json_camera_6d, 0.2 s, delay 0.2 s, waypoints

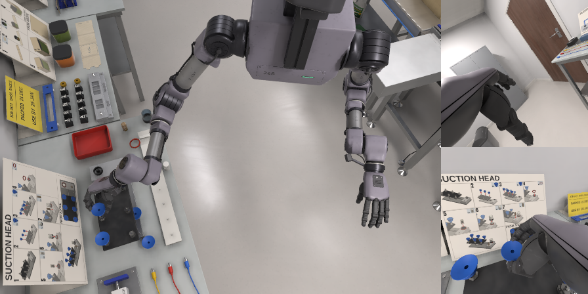R -419 214 1214, -18 87 46, -96 -26 13, 34, tips 8 22 123, 23 72 125, 5 70 125, -12 43 56, -28 40 51. L 476 216 1178, -7 86 50, 10 -49 87, 96, tips 15 12 123, 26 -105 124, 5 -106 125, -16 -106 122, -40 -102 103. Base. Camera 1306, 1 -50 -87
{"right": {"position": [-0.419, 0.214, 1.214], "rotation": [-0.233, 0.416, -0.879, -0.956, -0.263, 0.129], "gripper": 0.034, "thumb": [0.008, 0.022, 0.123], "index": [0.023, 0.072, 0.125], "middle": [0.005, 0.070, 0.125], "ring": [-0.012, 0.043, 0.056], "little": [-0.028, 0.040, 0.051]}, "left": {"position": [0.476, 0.216, 1.178], "rotation": [-0.993, -0.109, 0.049, 0.097, -0.492, 0.865], "gripper": 0.096, "thumb": [0.015, 0.012, 0.123], "index": [0.026, -0.105, 0.124], "middle": [0.005, -0.106, 0.125], "ring": [-0.016, -0.106, 0.122], "little": [-0.040, -0.102, 0.103]}, "base": [0.000, 0.000, 0.000]}

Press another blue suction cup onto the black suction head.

{"right": {"position": [-0.425, 0.218, 1.211], "rotation": [-0.250, 0.375, -0.893, -0.951, -0.268, 0.154], "gripper": 0.020, "thumb": [0.013, 0.041, 0.119], "index": [0.023, 0.064, 0.124], "middle": [0.005, 0.060, 0.122], "ring": [-0.012, 0.043, 0.056], "little": [-0.027, 0.039, 0.051]}, "left": {"position": [0.476, 0.216, 1.178], "rotation": [-0.993, -0.108, 0.049, 0.096, -0.492, 0.865], "gripper": 0.096, "thumb": [0.015, 0.012, 0.123], "index": [0.026, -0.105, 0.124], "middle": [0.005, -0.106, 0.125], "ring": [-0.016, -0.106, 0.122], "little": [-0.040, -0.102, 0.103]}, "base": [0.000, 0.000, 0.000]}
